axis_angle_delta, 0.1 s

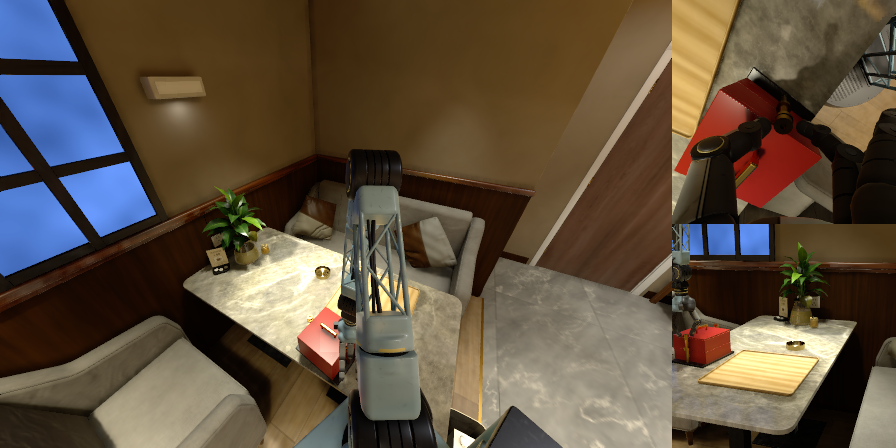R 382 -195 161, 0 0 -100, -78 63 0, 33, tips 0 -29 175, 30 123 159, 0 27 178, -30 122 159. Base. Camera 12 150 1090, 67 -50 -55, -60 -80 0

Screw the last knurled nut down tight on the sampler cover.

rotation: 0.00 0.00 1.00 1.0; gripper: 3.3; thumb: 0.0 0.0 0.0; index: 0.0 0.2 -0.2; middle: 0.0 0.0 0.0; ring: 0.0 0.3 -0.3
base: 0.0 0.0 0.0
